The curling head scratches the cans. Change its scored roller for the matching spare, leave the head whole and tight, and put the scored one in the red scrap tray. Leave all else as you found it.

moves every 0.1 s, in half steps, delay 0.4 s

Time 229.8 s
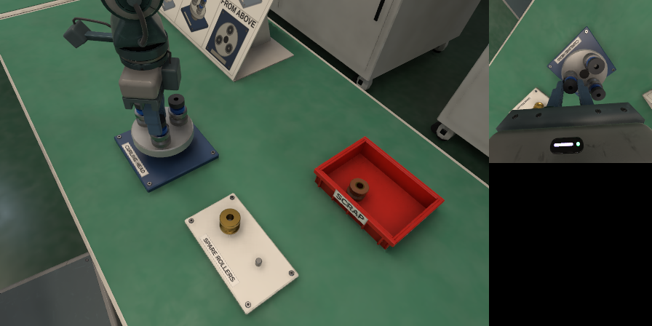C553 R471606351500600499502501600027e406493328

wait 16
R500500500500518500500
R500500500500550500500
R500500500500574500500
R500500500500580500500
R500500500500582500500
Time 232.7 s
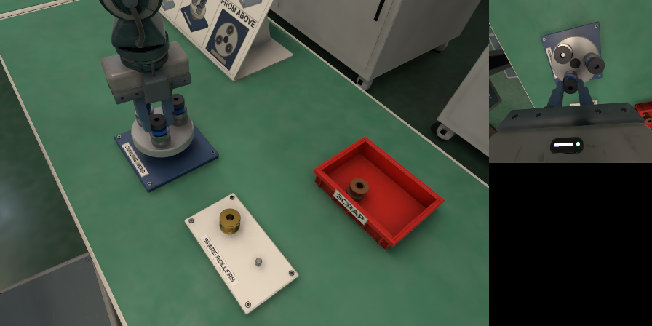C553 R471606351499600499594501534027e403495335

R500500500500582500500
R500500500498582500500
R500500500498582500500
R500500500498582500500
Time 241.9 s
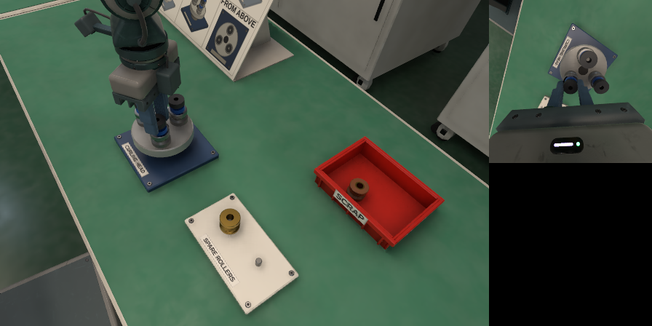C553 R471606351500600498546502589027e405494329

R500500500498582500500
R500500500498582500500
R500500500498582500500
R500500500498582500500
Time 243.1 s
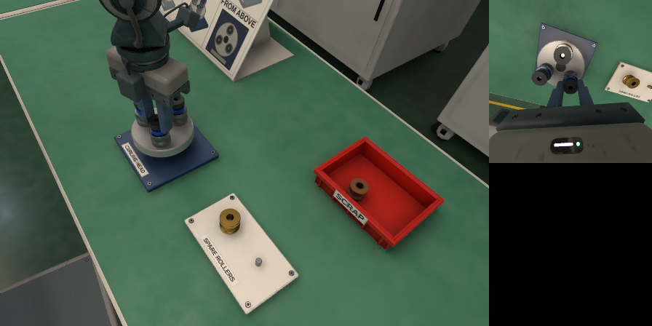C553 R471606351498600500576501435027e400498342

R500500500498570500500
R498502498498566500500
R500500500498542500500
hold
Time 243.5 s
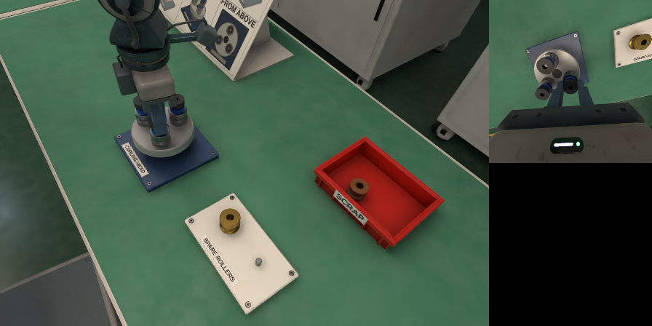C553 R472606351498600501529501404027e398500348

hold
hold
R500500500500500500515
hold
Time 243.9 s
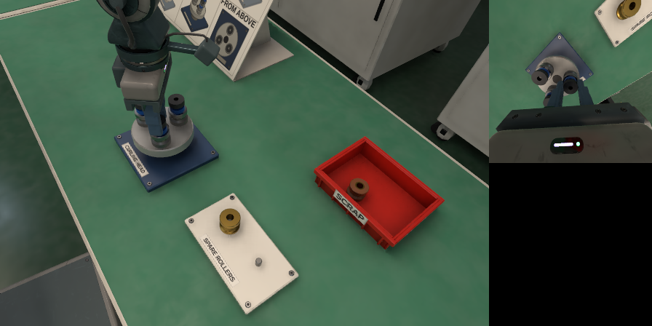C553 R472606351498600501497501400027e396505355

hold
hold
hold
hold
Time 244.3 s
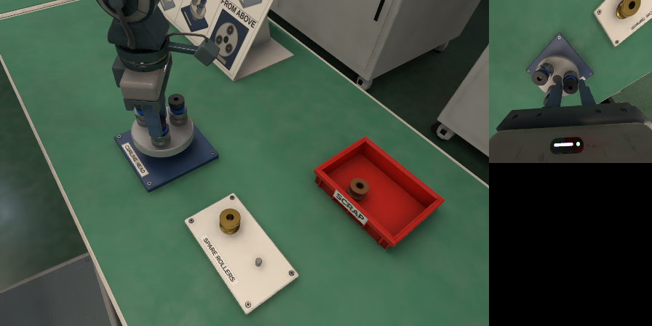C553 R472606351498600501497501400042e396504355

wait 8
R500500500500486500500
R500500500500462500500
R500500498500444500500
R500498498500436500500
R498498500502436500500
R500500500502436500500
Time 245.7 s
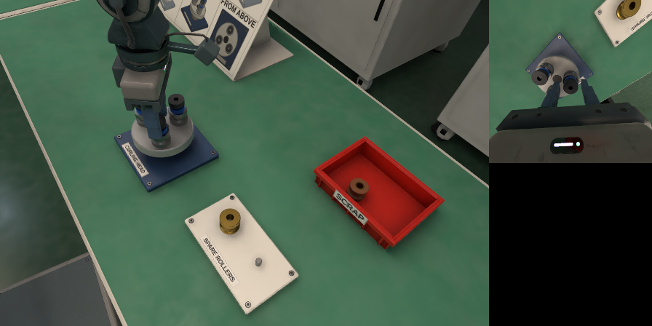C553 R472607351498600501505501400042e396504353

R500500498500436500500
R500500500500436500500
R498500502500438500500
R498500500500438500500
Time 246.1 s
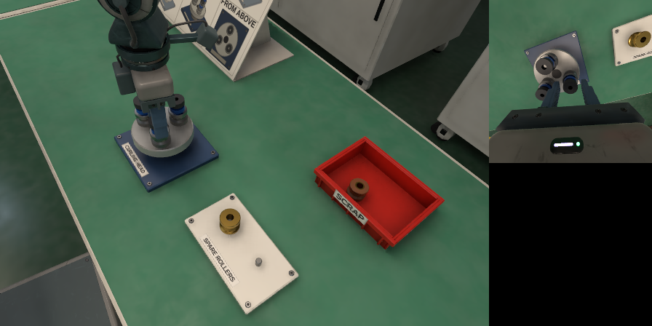C553 R471606351498600500548502412042e398500347

R500500500500436500500
R500500498500436502500
R500498500502438502500
R500498500502438500500
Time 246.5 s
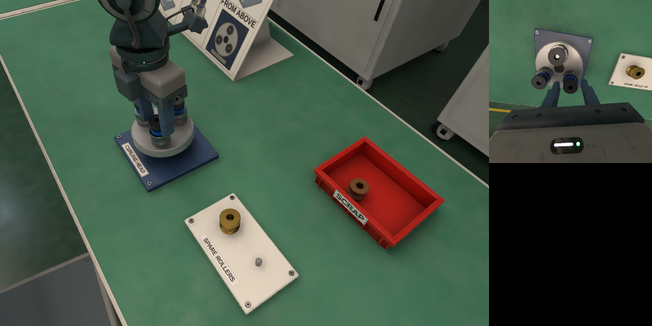C553 R471607351498600499582501443042e400498343

R500500500500436500500
R500500500500436500500
R502500500500436500500
R502500498500438500500
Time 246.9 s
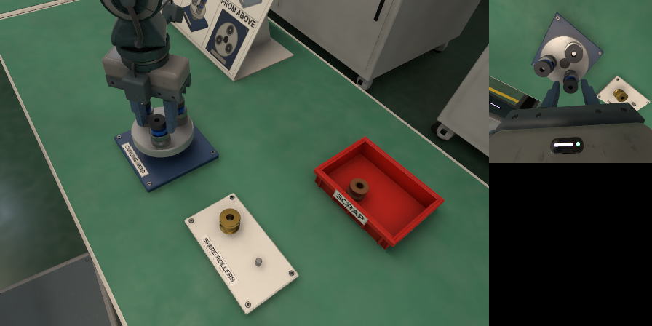C553 R471606351498600499599502486042e402496338

R500500500500438500500
R500500500502436500500
R500500500502436500500
R500500498500436500500
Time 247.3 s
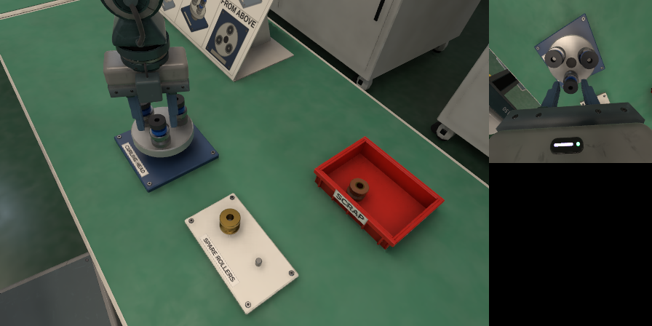C553 R471606351499600498594502533042e403495335

R500500500500438500500
R500498500500438502500
R500500500500436502500
R500500500500436500500
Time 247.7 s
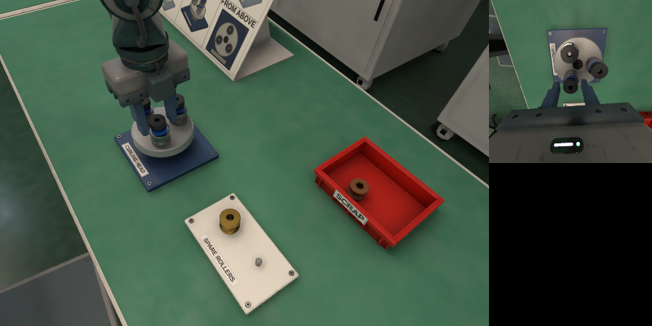C553 R471607351500600498570502572042e405494331

R498500498500438500500
R498500498500450500500
R500500500
R502500502500494500500
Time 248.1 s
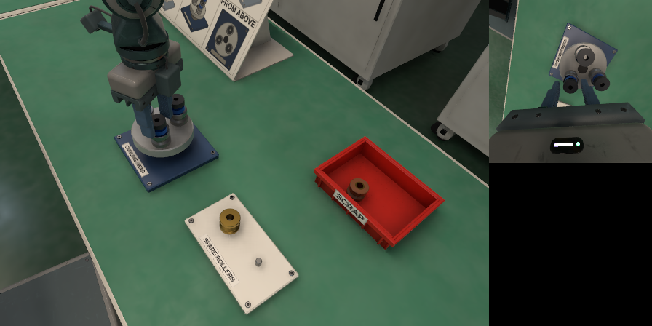C553 R471607351500600498530502595042e406494329

hold
R500500500
hold
hold
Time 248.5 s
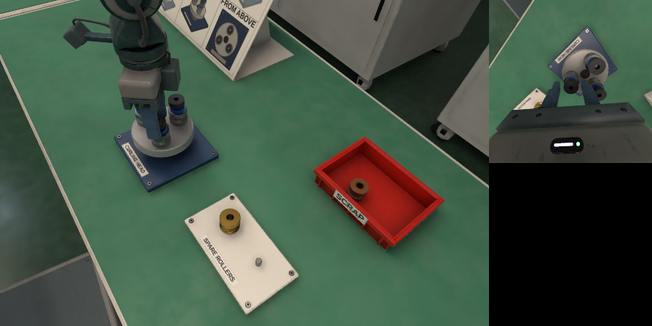C553 R471606350501600498503502600042e406493327

hold
R500500498500500500495
hold
R500500500500500500495
hold
R500500500500500500495
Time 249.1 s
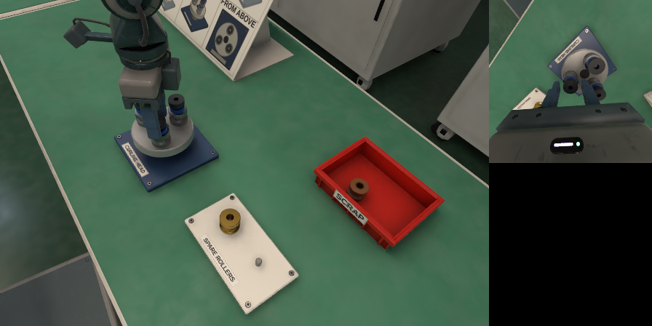C553 R471606350501600498503502600042e406493327

hold
R500500498500500500495
hold
R500500500
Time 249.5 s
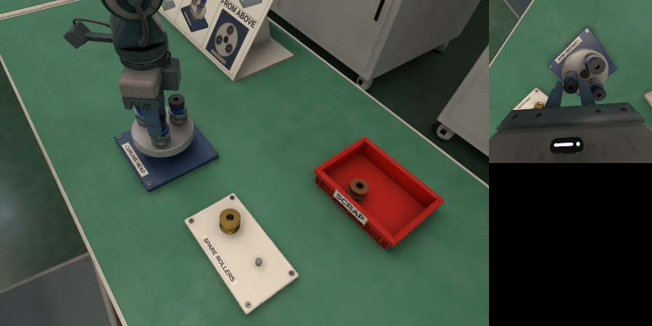C553 R471607351501600498502502600027e406493327

hold
hold
hold
hold
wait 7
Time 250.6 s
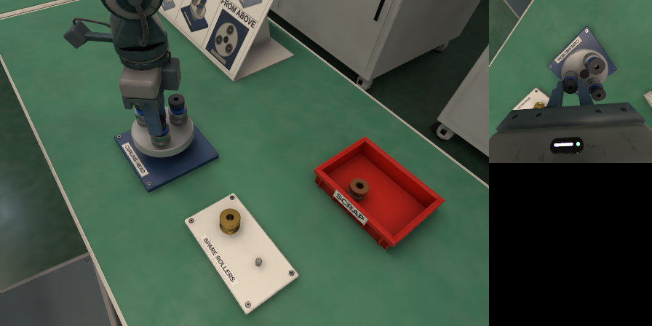C553 R471607351501600498502502600027e406493327

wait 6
R500500500500518500500
R500500500500550500500
R500500500500574500500
R500500500500582500500
R500500500500582500500
R500500500500582500500
R500500500500582500500
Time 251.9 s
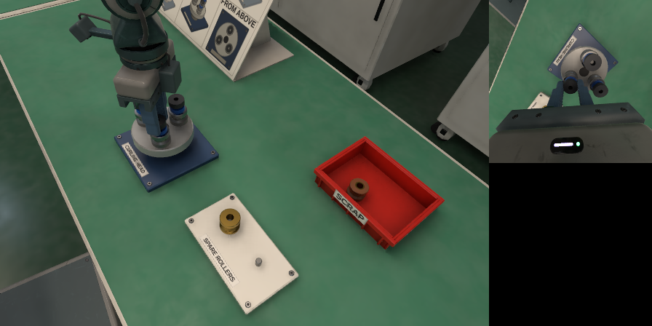C553 R471607351500600498533502594027e406494329

R500500500498582500500
R500500500498582500500
R500500500498582500500
R500500500498582500500
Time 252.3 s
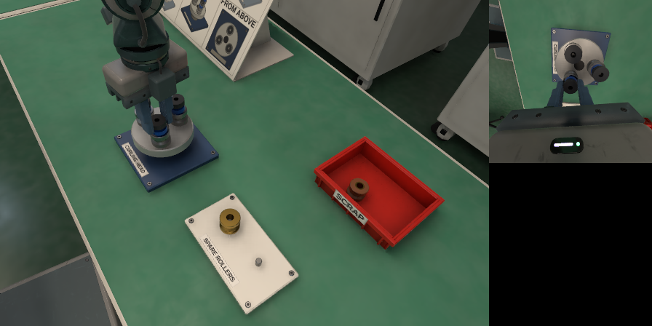C553 R471607351499600498580502560027e405494332

R500500498498582500500
R500500498500582500500
R500500498498582500500
R500500500498582500500
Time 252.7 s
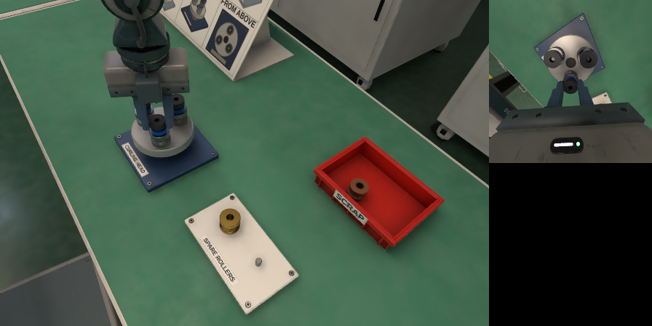C553 R471607351498600498600502504027e403496336

R500500500498582500500
R500500500498580500500
R500500500498580500500
R500500500498578498500
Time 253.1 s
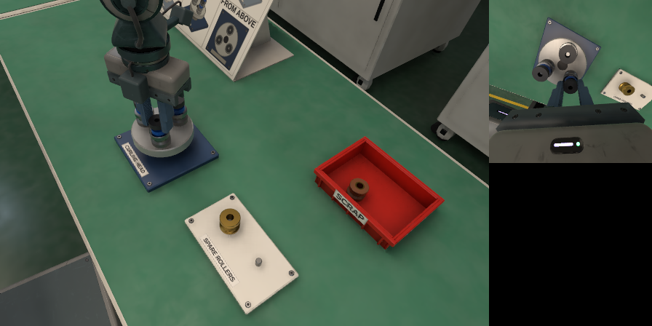C553 R471607351497600499585502447027e401497341

R500500500498574498500
R500500500498570500500
R498500498498566500500
R500500500500544500500
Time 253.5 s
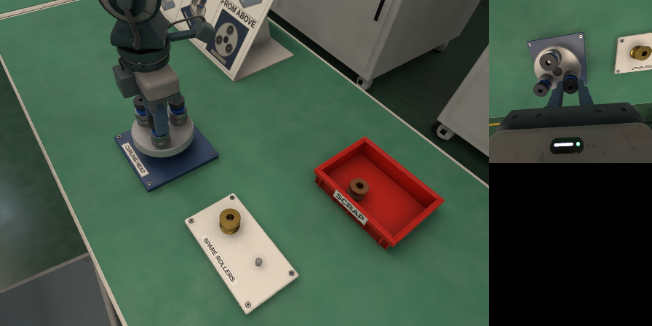C553 R471607351497600501541502409027e399500346

hold
hold
hold
R500500500500500500515
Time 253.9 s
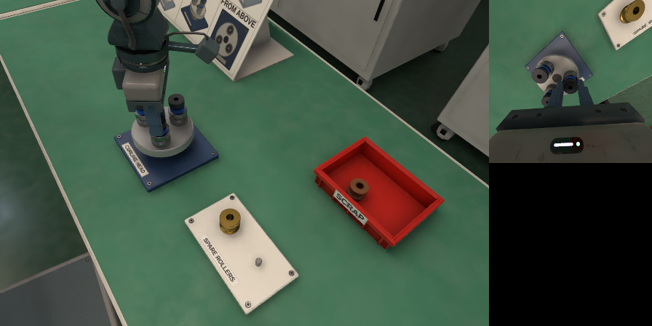C553 R472607351498600501498501400027e396504353

hold
hold
hold
hold
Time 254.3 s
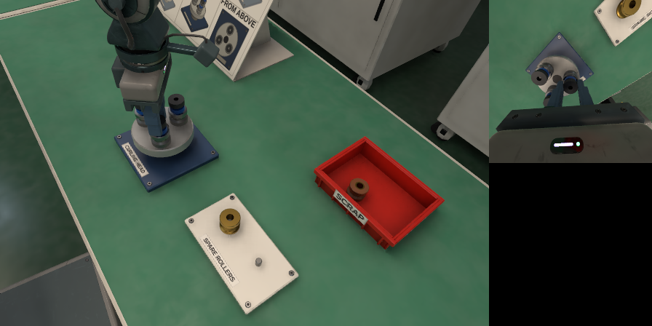C553 R472607351498600501497501400035e396504354

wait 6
R500500500500488500500
R500500500500464500500
R500500498500444500500
R500498498502438500500
R500498500502436500500
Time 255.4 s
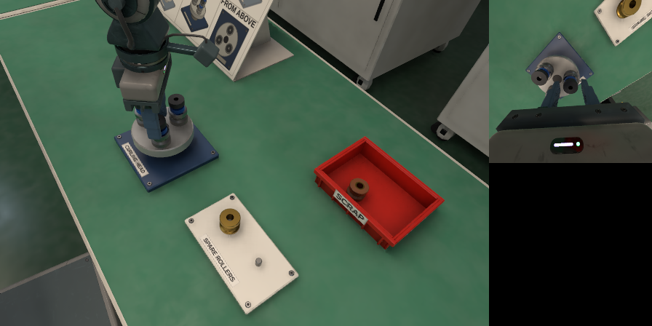C553 R471607351498600501498501400042e396504354

R500500500500436500500
R500500500500436500500
R500500500500438500500
R500500498500438500500
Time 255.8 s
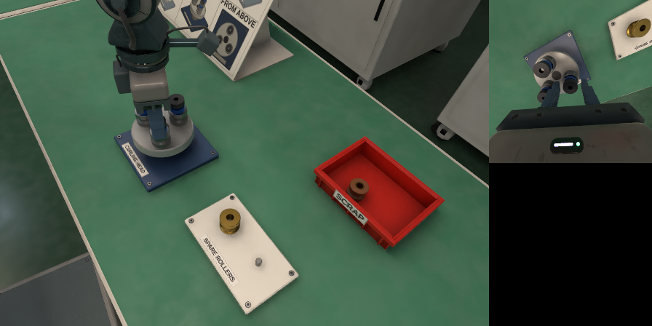C553 R471607351497600501536502407042e398501349

R500500500500436500500
R500498500500436500500
R500498500500438500500
R500500500502438502500
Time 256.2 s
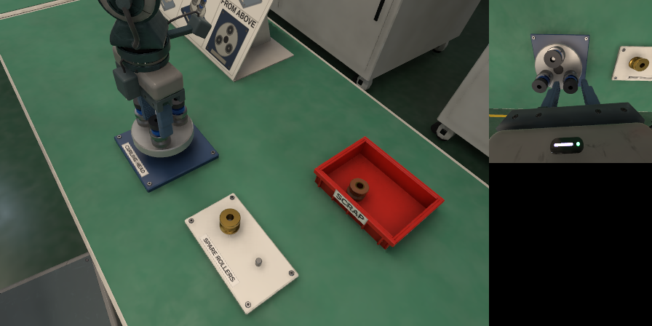C553 R471607351497600500574502433042e400499344

R500500500502436502500
R500500498500436500500
R500500498500436500500
R500500500500438500500
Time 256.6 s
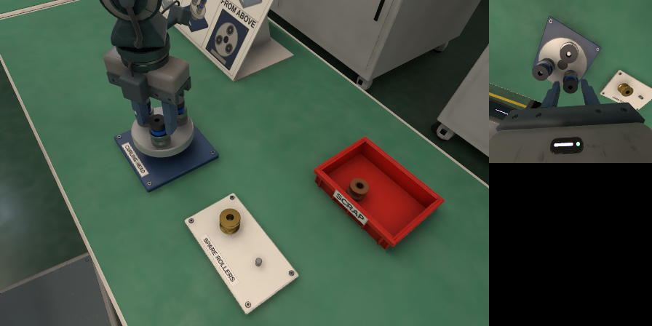C553 R471607351498600498596502473042e402497340

R502500500500438500500
R500500500500436500500
R500500500502436500500
R500500500502436500500
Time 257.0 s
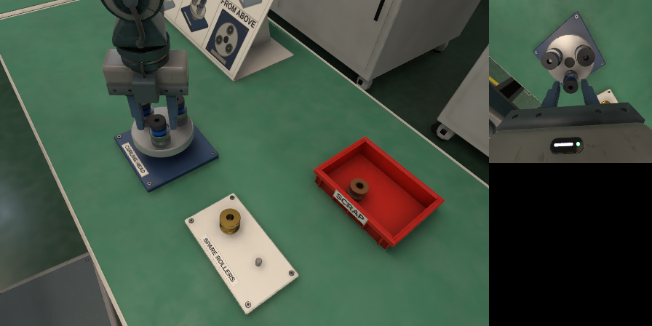C553 R471607351498600498598503520042e403496336

R500500500500438500500
R500500500500438500500
R500498500500436500500
R500498500500436502500
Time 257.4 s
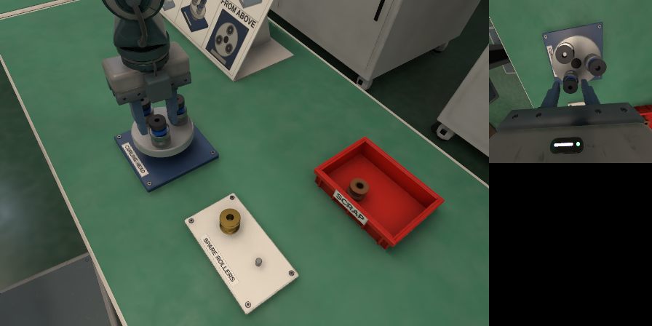C553 R471607351499600498579502562042e405495332

R500500500500436502500
R502502500500438500500
R500500498500448500500
R498498498500472500500
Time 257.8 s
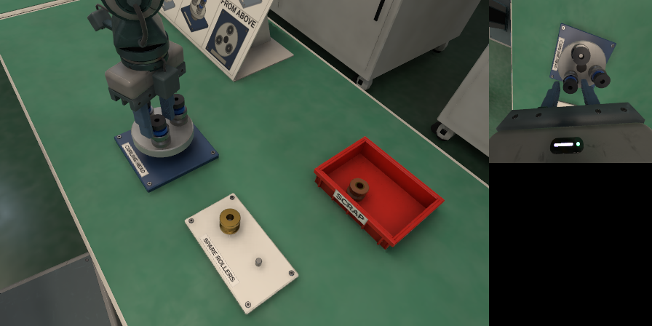C553 R471607351500600497542502591042e406494329

R500500500
hold
R500500500
hold
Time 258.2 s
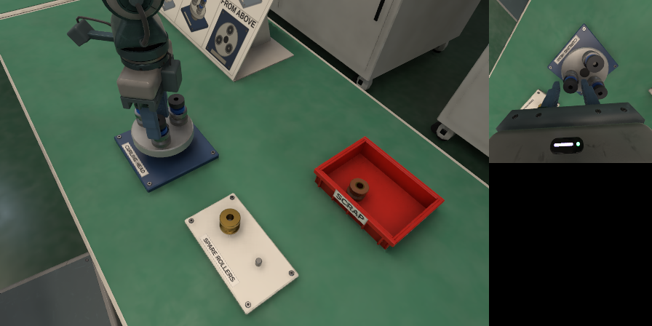C553 R471607350501600497503503600042e407493327

hold
hold
R500500500500500500495
hold
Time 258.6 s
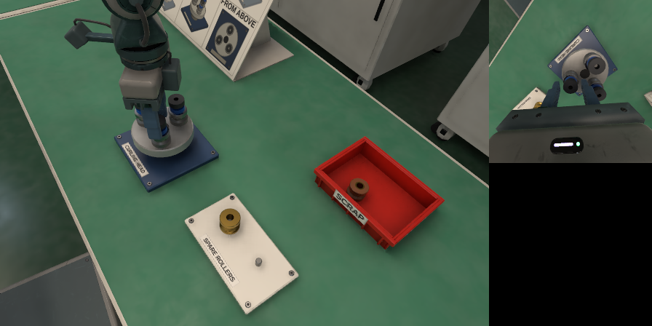C553 R471607350501600497503503600042e407493327

hold
R500500500500500500495
hold
R500500500500500500495
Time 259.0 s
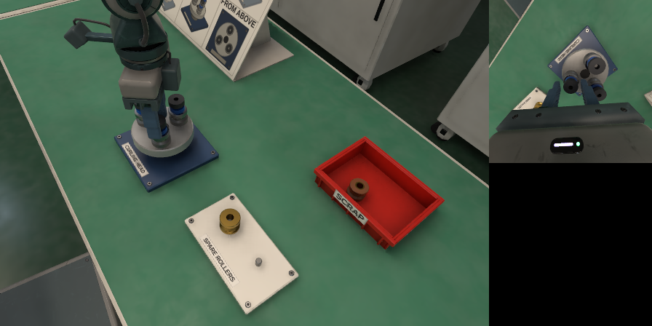C553 R471607350501600497503503600037e407493327

hold
R500500498500500500495
hold
hold
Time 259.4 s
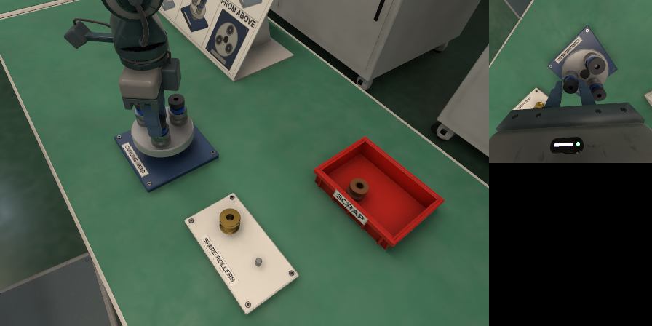C553 R471607351501600497503502600027e407493327

hold
R500500500
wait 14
R500500500500516500500
R500500500500546500500
R500500500500572500500
R500500500500582500500
R500500500500582500500
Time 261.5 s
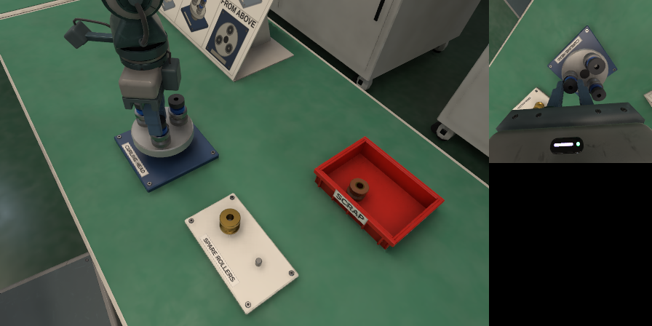C553 R471607351501600498503502600027e406493328

R500500500500582500500
R500500500500582500500
R500500500498582500500
R500500500498582500500
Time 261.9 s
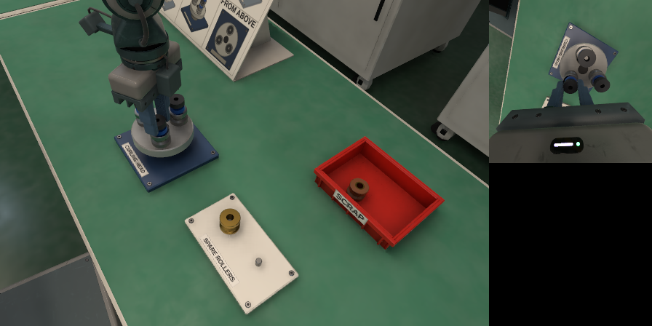C553 R471607351500600497552502585027e405494331

R500500500498582500500
R500500500498582500500
R500500500498582500500
R500500500500582500500
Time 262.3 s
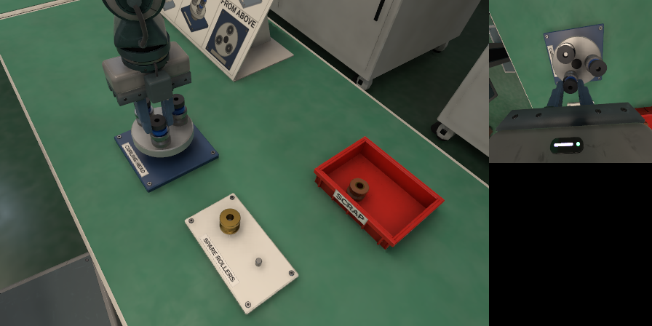C553 R471607351498600498591503542027e404495334

R500500500500582500500
R500500500498582500500
R500500500498582500500
R500500500498582500500
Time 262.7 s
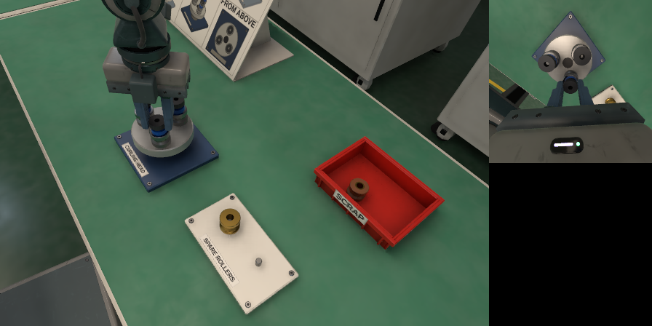C553 R471607351497600499599503483027e402496338

R500500500498582500500
R500500500498580500500
R500500500498574498500
R500500498498570498500
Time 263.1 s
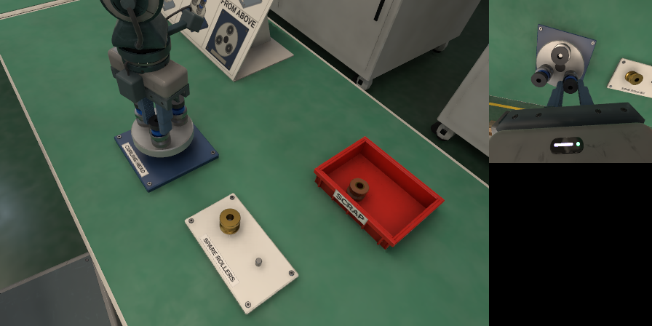C553 R471607351497600500572502430027e400498343

R500502498498568500500
R500500498500546500500
hold
hold
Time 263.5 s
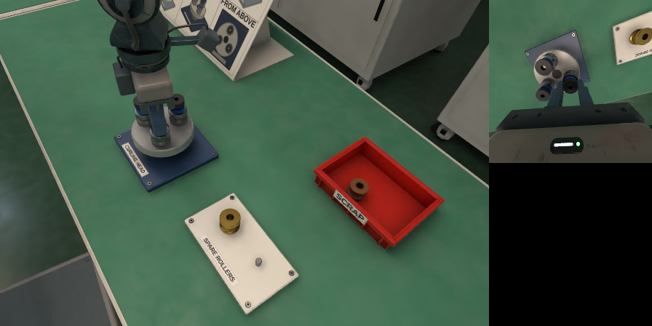C553 R471607351498600501523502403027e398501348

hold
R500500500500500500515e494510515
hold
hold
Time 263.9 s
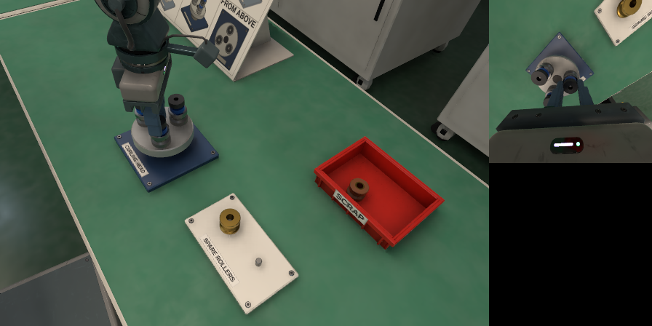C553 R471607351498600502497502400027e396504354

hold
R500500498
hold
hold
